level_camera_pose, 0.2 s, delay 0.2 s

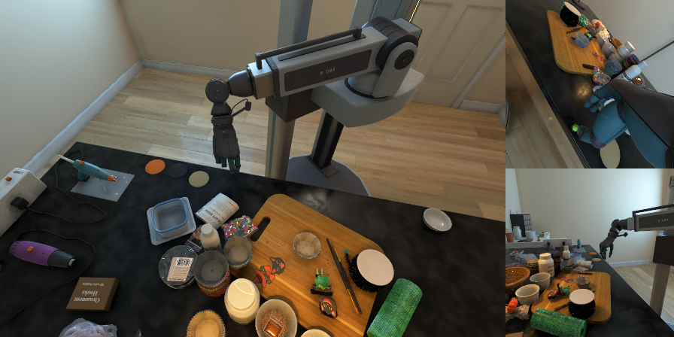R -62 611 520, 0 100 3, 21 3 -98, 37, tips 15 22 122, 24 73 123, 7 73 123, -8 32 78, -18 32 70. Camera 671, 0 77 63, 100 0 0
R484653380500600503521503402037t500500500i500500500m500500500r500500500l500500500

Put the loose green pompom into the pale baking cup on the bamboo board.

R483657382500600503520503402036r500500499
